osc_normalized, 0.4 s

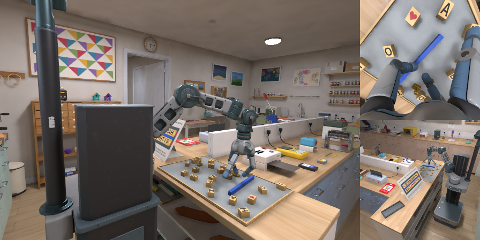R -235 -537 80, 1 2 -100, 100 10 2, 19, tips 0 -19 157, 124 0 138, 0 19 157, -123 0 139. Base. Camera -711 160 417, 81 -58 -13, -58 -81 3

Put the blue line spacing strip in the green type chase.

[-0.008, -0.050, 0.019, -0.019, 0.020, 0.042, 0.75, 0.000, 0.000, 0.000, 0.000, 0.000, 0.000, 0.000, 0.000, 0.000, 0.000, 0.000, 0.000, 0.000, 0.000, 0.000]
